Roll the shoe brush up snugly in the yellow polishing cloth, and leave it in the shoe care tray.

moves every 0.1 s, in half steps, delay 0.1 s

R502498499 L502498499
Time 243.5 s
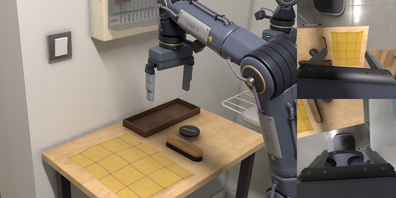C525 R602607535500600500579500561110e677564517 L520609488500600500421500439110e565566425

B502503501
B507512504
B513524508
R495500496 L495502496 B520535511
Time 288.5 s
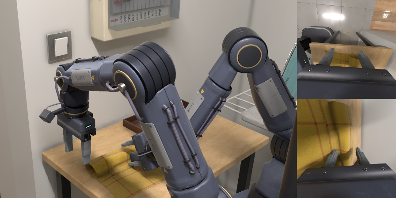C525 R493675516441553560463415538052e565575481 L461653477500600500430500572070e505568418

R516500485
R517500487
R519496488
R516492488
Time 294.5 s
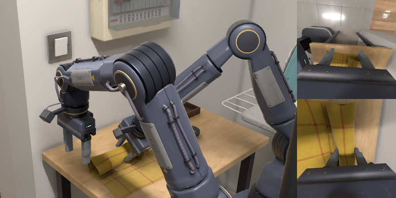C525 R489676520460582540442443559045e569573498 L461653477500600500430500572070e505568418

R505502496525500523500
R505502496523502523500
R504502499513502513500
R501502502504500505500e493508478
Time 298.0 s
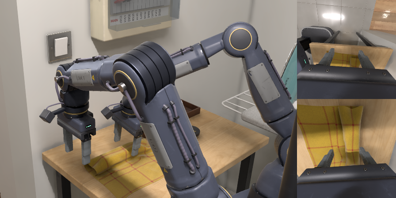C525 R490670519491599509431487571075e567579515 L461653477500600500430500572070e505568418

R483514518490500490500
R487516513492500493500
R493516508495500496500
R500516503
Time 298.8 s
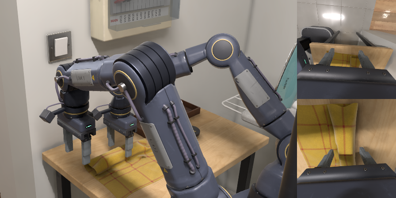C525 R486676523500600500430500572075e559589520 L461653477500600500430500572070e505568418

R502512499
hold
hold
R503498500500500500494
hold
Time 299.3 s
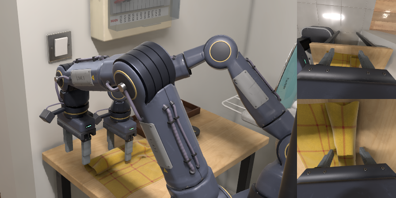C525 R486679523500600500430500572075e558590520 L461653477500600500430500572070e505568418

hold
hold
R502498499500500500494
hold
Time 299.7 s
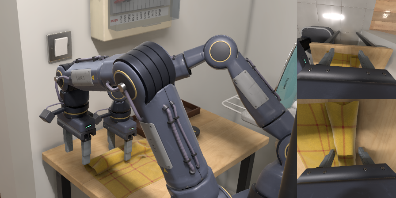C525 R486679523500600500430500572063e558590521 L461653477500600500430500572070e505568418

R502498499500500500494
hold
R503500500500500500494
hold
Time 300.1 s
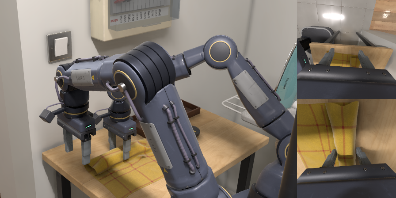C525 R486679523500600500430501572051e558590520 L461653477500600500430500572070e505568418

R503498500500500500494
hold
R502498499501500502494
hold
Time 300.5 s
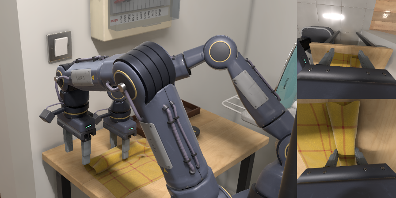C525 R486679523501600500430501572045e558590520 L461653477500600500430500572070e505568418

hold
hold
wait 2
R503494498509500511500
R503492498520500520500
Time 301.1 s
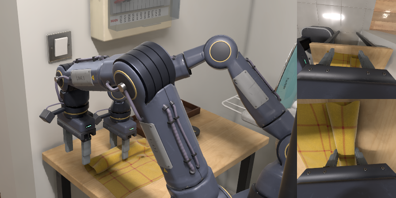C525 R486679523499600501430499572045e558589520 L461653477500600500430500572070e505568418

R505492496525500523500
R505492496525500523500
R506494498525500526500
R508494497524500525500
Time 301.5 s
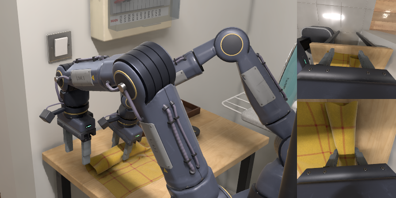C525 R486678522482597519433474569045e563581514 L461653477500600500430500572070e505568418

R508496497524500525500
R505498496525500523500
R505498496525500523500
R504498495523500523500
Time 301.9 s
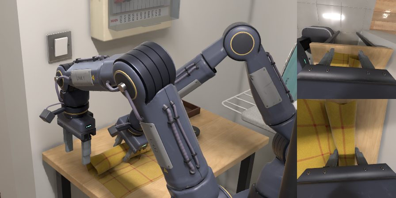C525 R487677522465587536440450562046e566575502 L461653477500600500430500572070e505568418

R504500495514500515500
R503500498
hold
hold
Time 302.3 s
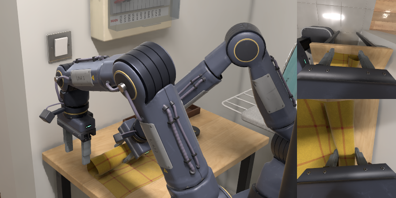C525 R487677521458580543444440557045e566574489 L461653477500600500430500572070e505568418

R501500502
R501500502500500500514
R504500499499500498505
R506500495498500497500
R506500495
R505498496499500498497
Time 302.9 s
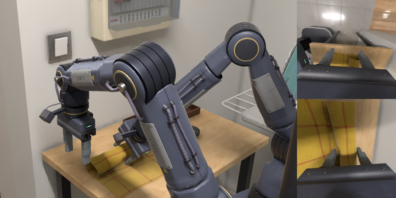C525 R488677520459581542443441558057e566573490 L461653477500600500430500572070e505568418

R509496496495500496505
R512494493492500493511
R516492488491500492500
R519492485490500490507
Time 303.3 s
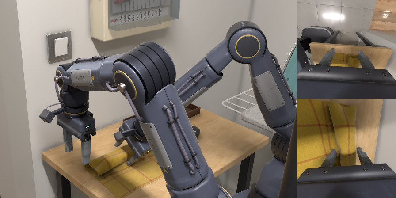C525 R489677519461583539442445560061e568573493 L461653477500600500430500572070e505568418

R521494484490500490500
R521496484490500490507
R521498481490500490500
R521498481490500490500
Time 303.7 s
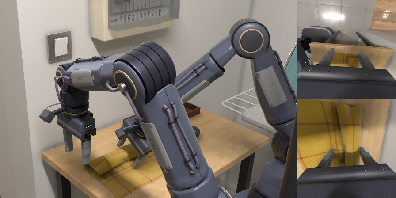C525 R493676516468589533438454563075e571572499 L461653477500600500430500572070e505568418

R518498481490500490500
R516496485490500490500
R511494491
hold
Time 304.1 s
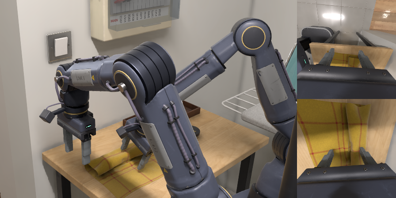C525 R497675512474593526435463566075e573572503 L461653477500600500430500572070e505568418

R503498498
hold
R501498502499500498500 L503500500
R499490508492502493500 L503502508498500497500
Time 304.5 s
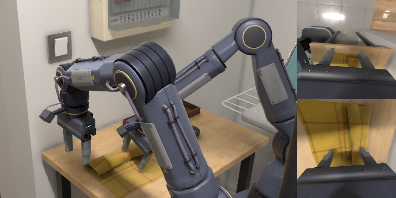C525 R497675512475593526435464567075e573572503 L461653477500600500430500572070e505568418

R496482518486500488500 L503506518494500495500
R495482524483500485500 L502508526491500492500
R495486524483500485500 L503508530490500490500
R495492526485500487500 L503508533489500489500
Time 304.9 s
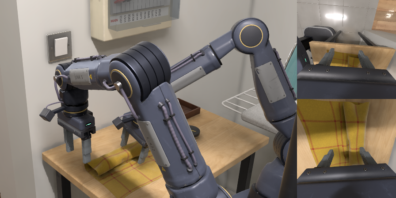C525 R496672515483597518432475569075e573574509 L461654480504600496430506572070e502569423

R497500530486500485500 L502508536487500487500
R500504533486500485500 L502510539486500488500
R500504533487500487500 L502512539486500488500
R502504529490500490500 L504510542486500485500
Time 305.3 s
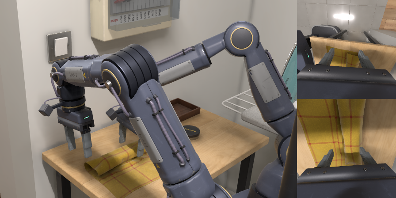C525 R495672521493600507430491571075e569579517 L461657488513598487432519571070e497575435

R502506519492500493500 L504510542486500485500
R503508510 L505510539487500487500
R502512503499500498500 L504510538487500487500
R501516502499500498500 L502508536486500488500
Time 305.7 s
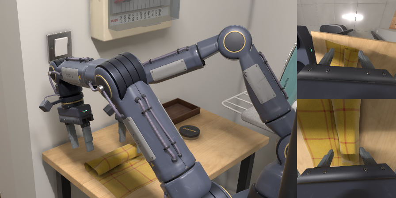C525 R495674526499600501430499572075e567582521 L461659497523594477434533568070e492584449

R500518503 L503508533487500490500
R500520503 L503506528491500492500
R502522499 L503506523494500492500
R502514499 L503504513496500495500
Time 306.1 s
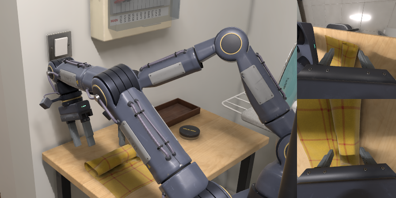C525 R495678526500600500430500572075e565584522 L462661505531590468438544564070e489595460

hold
L502498499
R502498499500500500493
hold
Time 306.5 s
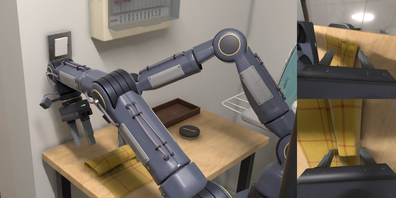C525 R495680526500600500430500572075e564585522 L462662506533588467439547564070e488598463

hold
R502498499500500500493
hold
R502500499500500500493
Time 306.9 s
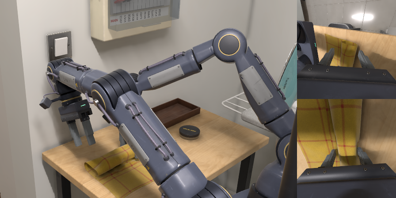C525 R494680526500600500430500572061e564585522 L461662507533588467439547564070e488598463

hold
R503498500500500500493
hold
R502498499500500500493
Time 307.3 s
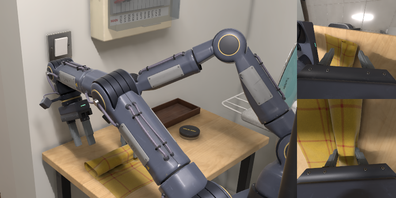C525 R495680527500600500430500572047e564585522 L461662507533588467439547564070e488598463

hold
hold
hold
R502498499500500500493
R502498499500500500504
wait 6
Re496496488
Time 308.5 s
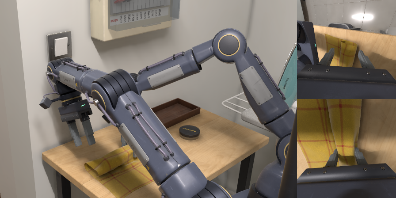C525 R494680526500600500430500572045e564585522 L461662507533588467439547564070e488598463

Re493494478
R502498499501500502500e493492475
R503494500507500510500e504480466 L506498501
R503490500516500518500 L510500503499500498500
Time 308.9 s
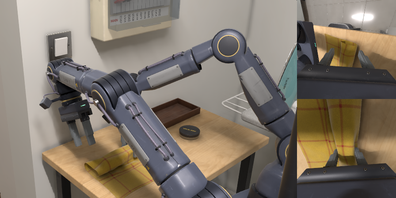C525 R494680526500600500430500572045e563584518 L461662506533588467439547564070e488598463

R502486499521500521500 L512502506
R502486499521500521500 L513502507499500498500
R502486499520500520500 L516504508499500498500
R503488500523500520500 L516506508496500498500
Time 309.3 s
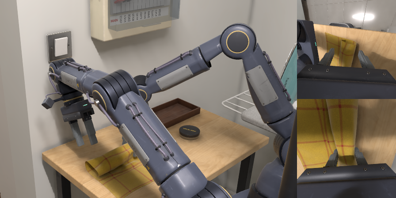C525 R494677527486598514432481570045e568577510 L463662508534588466439548563070e488599464

R501490502523500520500 L516504508
R500492500520500520500 L516502508499500498500
R500492500521500521500 L517504509499500498500
R500492500521500521500 L517506509498500497500
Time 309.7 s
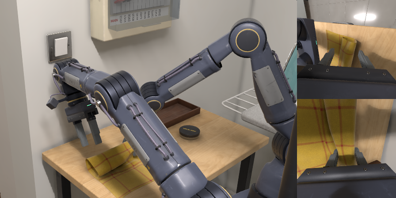C525 R494676527472591529436460565045e571572501 L466663510535587464440550562070e489600466

R500494500521500521500 L517506509
R500496500521500521500 L517506509499500498500
R502498499520500520500 L517504509499500498500
R502498499520500520500 L516504508498500497500
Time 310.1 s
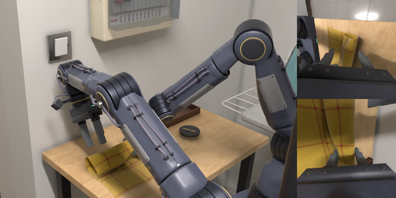C525 R494675527458580543444440557045e570571483 L470665512536585463441552561070e490602468

R502500499520500520500 L516504505
R502498499521502521500 L514504505
R501496502521502521500 L512502506499498498500
R500496503520500520500 L511504504
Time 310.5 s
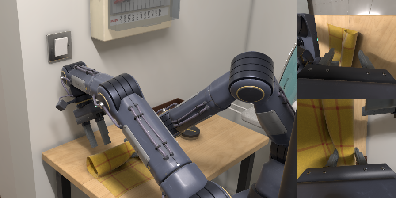C525 R494675527447566554454425547045e563585450 L473666514537584462441554561070e491603470

R500498503515500513500 L507502502
hold
L503498500
hold
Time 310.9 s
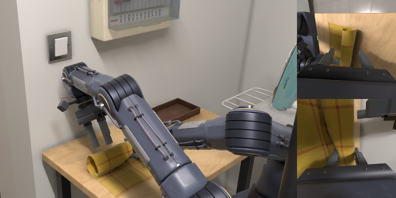C525 R494675527442554560462416539045e560604432 L474666514539584461441555560070e491604470

R502498499
hold
L506504498
L511510494
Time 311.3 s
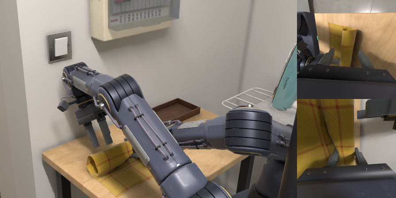C525 R494675527442555560462416539045e560604432 L474667514538584462441554560070e491604470

L517518492
L518524491
L518528491e508492501
L516524491e508492501
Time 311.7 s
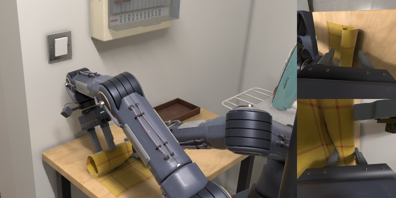C525 R494675527442555560462416539045e560604432 L477671513539584461442555560070e491602469

L512516493e503496500
L506506495e499500498
Le498502501
hold
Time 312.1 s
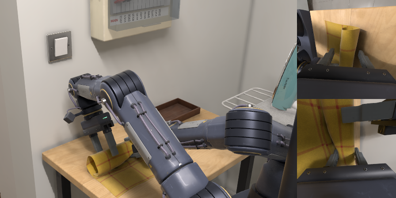C525 R494675527442555560462416539045e560604432 L478675512538584461441554560070e492601469

L503498500500500500493
hold
hold
L502498499498500501493
hold
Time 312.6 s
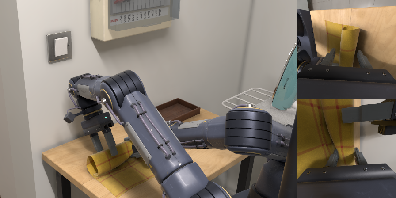C525 R494675527442555560462416539045e560604432 L478675512539584461442555560063e492601469

L503498500500500500493
hold
L502498499500500500493
hold
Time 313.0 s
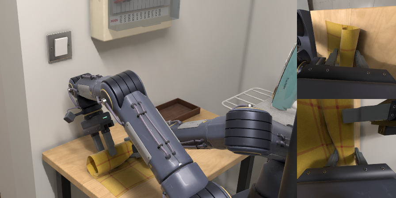C525 R494675527442555560462416539045e560604432 L478674512538584461441555560049e492601469

L502500499501500502493
hold
L504498499500502500493
R503498500498500501500
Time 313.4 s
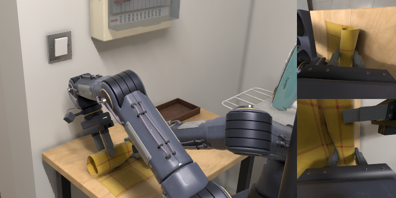C525 R494675527442554560462416539045e560604432 L478675512538584461441554560038e492601469

hold
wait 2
R502498499500500500515
R502498499500500500508
hold
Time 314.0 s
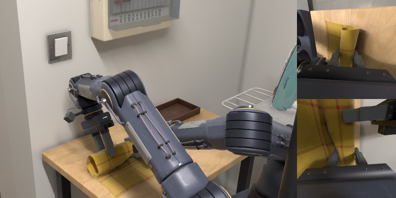C525 R494675527442554560462416539045e561604432 L478674512538584461441555560038e492601469

R501500502
hold
hold
hold
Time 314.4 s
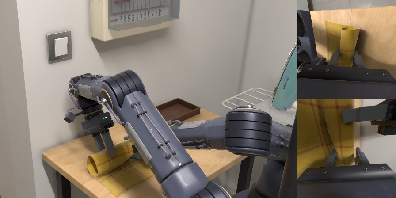C525 R494675527442554560462416539053e560604432 L479675512538584461442555560037e492601469

Re500482513
Re501472522
hold
Re500478520
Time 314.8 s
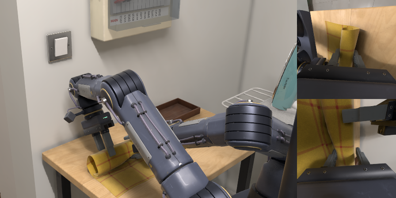C525 R494675527441554560462416539053e561601434 L479675512538584461442554560037e492601469

R506494495
R513486487
R523478480497500500500
R531472481494500495500
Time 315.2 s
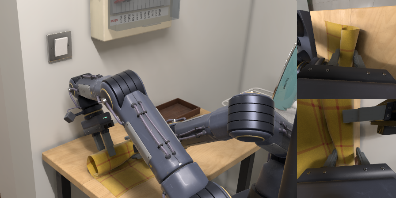C525 R495674526441555560462416539053e563597436 L478675512538584461442554560037e492601469

R533474487489500489517 L502498499504500505500
R530482500481500482500 L503500498513500513500
R522488509479500479500 L505500496523500520500
R516488511477500477500 L506500498525500523500
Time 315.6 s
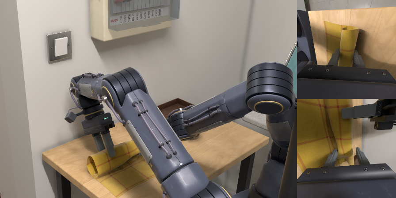C525 R501669524446564555455423546054e572580447 L478675511534587464439549562037e493597467

R513486510476500475500 L505500496524500525500
R510486513476500478500 L504502499524500525500
R507486512476500478500 L503502498525500523500
R503488510477500477500 L505500496527500525500
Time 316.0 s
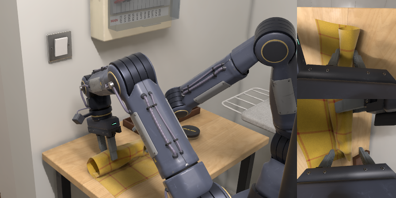C525 R503667526459581542443441558070e581566478 L479676511518597482433525569037e498585457

R500490507477500477500 L505500496524500525500
R500492507475500477500 L505498496524500525500
R500492507475500477500 L503498498524500525500
R499494506475500477500 L502500496525498526500
